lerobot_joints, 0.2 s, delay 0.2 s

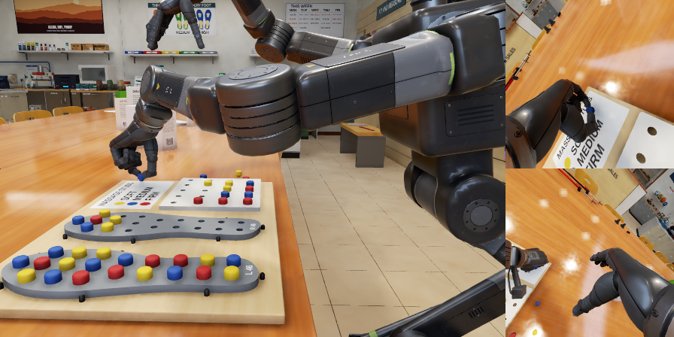R joints 112 27 -64 86 -113 102 -128, 582 -118 323, 0 0 -100, 100 0 0, 96, tips 15 -12 123, 21 106 124, 4 106 125, -13 107 122, -28 104 102. L joints 84 20 -75 77 58 -62 26, 637 15 28, 0 0 -100, -85 52 1, 4, tips 18 -33 106, 18 -60 108, 7 -44 64, -10 -42 57, -21 -41 52. Torso joints 180. Camera 346 770 230, 6 -97 -22, -100 -6 1
{"right_j1.pos": 112.2, "right_j2.pos": 26.8, "right_j3.pos": -63.8, "right_j4.pos": 85.9, "right_j5.pos": -113.1, "right_j6.pos": 102.0, "right_j7.pos": -128.5, "right_grip.pos": 100, "right_thumb_x.pos": 14.9, "right_thumb_y.pos": -11.9, "right_thumb_z.pos": 123.1, "right_index_x.pos": 21.1, "right_index_y.pos": 105.6, "right_index_z.pos": 124.2, "right_middle_x.pos": 3.9, "right_middle_y.pos": 106.2, "right_middle_z.pos": 125.3, "right_ring_x.pos": -12.6, "right_ring_y.pos": 106.7, "right_ring_z.pos": 121.6, "right_little_x.pos": -28.2, "right_little_y.pos": 104.3, "right_little_z.pos": 102.2, "left_j1.pos": 84.2, "left_j2.pos": 19.8, "left_j3.pos": -75.5, "left_j4.pos": 76.9, "left_j5.pos": 58.1, "left_j6.pos": -61.8, "left_j7.pos": 26.4, "left_grip.pos": 4, "left_thumb_x.pos": 17.7, "left_thumb_y.pos": -32.7, "left_thumb_z.pos": 106.4, "left_index_x.pos": 18.1, "left_index_y.pos": -59.5, "left_index_z.pos": 107.9, "left_middle_x.pos": 6.7, "left_middle_y.pos": -44.2, "left_middle_z.pos": 64.1, "left_ring_x.pos": -10.0, "left_ring_y.pos": -42.2, "left_ring_z.pos": 57.2, "left_little_x.pos": -21.4, "left_little_y.pos": -40.9, "left_little_z.pos": 52.0, "t1.pos": 180.4}

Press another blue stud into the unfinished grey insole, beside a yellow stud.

{"right_j1.pos": 112.2, "right_j2.pos": 26.8, "right_j3.pos": -63.8, "right_j4.pos": 85.9, "right_j5.pos": -113.1, "right_j6.pos": 102.0, "right_j7.pos": -128.4, "right_grip.pos": 100, "right_thumb_x.pos": 14.9, "right_thumb_y.pos": -11.9, "right_thumb_z.pos": 123.1, "right_index_x.pos": 21.1, "right_index_y.pos": 105.6, "right_index_z.pos": 124.3, "right_middle_x.pos": 3.9, "right_middle_y.pos": 106.2, "right_middle_z.pos": 125.3, "right_ring_x.pos": -12.6, "right_ring_y.pos": 106.7, "right_ring_z.pos": 121.6, "right_little_x.pos": -28.2, "right_little_y.pos": 104.3, "right_little_z.pos": 102.2, "left_j1.pos": 85.0, "left_j2.pos": 25.4, "left_j3.pos": -73.3, "left_j4.pos": 81.5, "left_j5.pos": 61.8, "left_j6.pos": -63.5, "left_j7.pos": 22.4, "left_grip.pos": 0, "left_thumb_x.pos": 17.7, "left_thumb_y.pos": -34.6, "left_thumb_z.pos": 104.4, "left_index_x.pos": 18.4, "left_index_y.pos": -56.4, "left_index_z.pos": 106.6, "left_middle_x.pos": 6.7, "left_middle_y.pos": -43.7, "left_middle_z.pos": 64.5, "left_ring_x.pos": -10.0, "left_ring_y.pos": -42.4, "left_ring_z.pos": 56.9, "left_little_x.pos": -20.9, "left_little_y.pos": -40.5, "left_little_z.pos": 52.0, "t1.pos": 180.5}
